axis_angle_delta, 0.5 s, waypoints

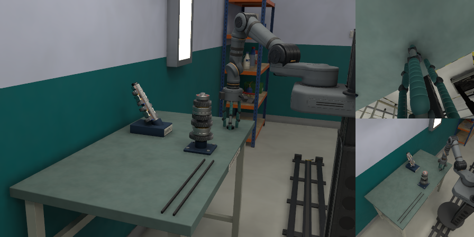R 458 -245 17, 0 1 -100, 14 -99 -1, 58. Base. Camera 116 1547 516, 32 -91 -25, -94 -34 2

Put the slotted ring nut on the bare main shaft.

position: 0.0 0.0 0.0; gripper: 2.9
base: 0.0 0.0 0.0
